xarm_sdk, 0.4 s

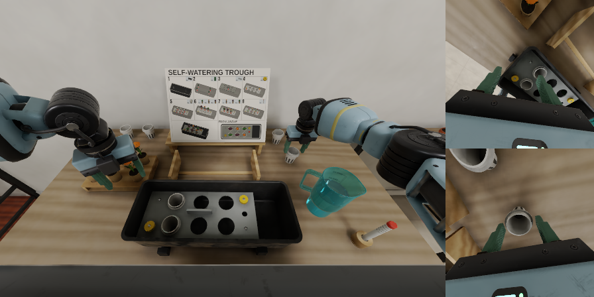R 629 -317 894, 0 0 -100, 0 -100 0, 64. L 383 264 1041, 0 0 -100, 48 -88 0, 74. Base. Head 0 46. Camera 133 0 1412, 70 0 -72, 0 -100 0
right.set_servo_cartesian([629.1, -317.5, 893.5, 179.7, 0.0, 0.2])
right.set_gripper_position(493)
left.set_servo_cartesian([382.6, 263.7, 1040.6, 179.8, -0.1, 28.9])
left.set_gripper_position(569)
base.move(0.0, 0.0, 0.0)
head.move(0.0, 45.8)

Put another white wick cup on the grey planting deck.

right.set_servo_cartesian([629.4, -317.2, 890.9, 179.8, -0.1, 0.3])
left.set_servo_cartesian([382.7, 263.8, 1040.8, 179.8, -0.1, 28.9])
base.move(0.0, -0.1, 0.0)
